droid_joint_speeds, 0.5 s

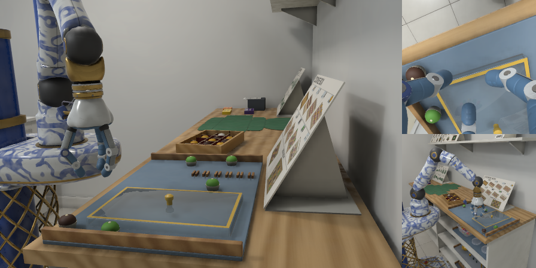R joints 51 28 1 101 0 52 -87, 362 -352 101, 0 1 -100, 79 61 1, 43, tips 0 -30 147, 25 14 146, -26 14 147. Torso joints 505. Base. Camera 729 -1019 307, -20 96 -19, 98 19 -4

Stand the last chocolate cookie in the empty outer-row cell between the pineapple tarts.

[0.19, 0.32, -0.07, -0.39, 0.05, 0.06, -0.09, 0.70, 0.000, 0.000, 0.000, 0.000, 0.000, 0.000, 0.000, 0.000, 0.000, 0.000, 0.000, 0.000, 0.000]
